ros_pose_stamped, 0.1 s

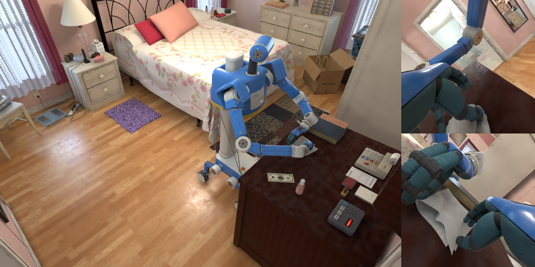R 576 -22 855, 3 43 -90, 4 90 43, 34, tips 15 23 124, 21 71 125, 4 72 125. L 461 -41 861, -1 -43 -90, 4 90 -43, 55, tips 15 -12 124, 21 -82 126, 4 -82 126. Base. Camera 1011 -1387 2121, -55 51 -66, 69 72 -2
right_pose: {position: {x: 0.5757, y: -0.0219, z: 0.8553}, orientation: {x: 0.021, y: 0.975, z: 0.222, w: 0.008}}
right_gripper: {position: 0.0339}
right_thumb: {thumb_x: 0.0150, thumb_y: 0.0226, thumb_z: 0.1241}
right_index: {index_x: 0.0212, index_y: 0.0715, index_z: 0.1253}
right_middle: {middle_x: 0.0045, middle_y: 0.0717, middle_z: 0.1254}
left_pose: {position: {x: 0.4607, y: -0.0410, z: 0.8612}, orientation: {x: -0.019, y: -0.975, z: 0.223, w: 0.003}}
left_gripper: {position: 0.0549}
left_thumb: {thumb_x: 0.0151, thumb_y: -0.0121, thumb_z: 0.1245}
left_index: {index_x: 0.0208, index_y: -0.0820, index_z: 0.1257}
left_middle: {middle_x: 0.0040, middle_y: -0.0821, middle_z: 0.1255}
base: {forward: 0.0000, left: 0.0000, turn_left: 0.000}

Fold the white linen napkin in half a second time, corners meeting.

right_pose: {position: {x: 0.5696, y: -0.0248, z: 0.8519}, orientation: {x: 0.021, y: 0.975, z: 0.223, w: 0.007}}
right_gripper: {position: 0.0413}
right_thumb: {thumb_x: 0.0161, thumb_y: 0.0150, thumb_z: 0.1250}
right_index: {index_x: 0.0211, index_y: 0.0713, index_z: 0.1252}
right_middle: {middle_x: 0.0045, middle_y: 0.0718, middle_z: 0.1254}
left_pose: {position: {x: 0.4603, y: -0.0415, z: 0.8587}, orientation: {x: -0.018, y: -0.974, z: 0.224, w: 0.005}}
left_gripper: {position: 0.0597}
left_thumb: {thumb_x: 0.0170, thumb_y: -0.0072, thumb_z: 0.1245}
left_index: {index_x: 0.0208, index_y: -0.0822, index_z: 0.1257}
left_middle: {middle_x: 0.0041, middle_y: -0.0822, middle_z: 0.1255}
base: {forward: 0.0000, left: 0.0001, turn_left: 0.000}
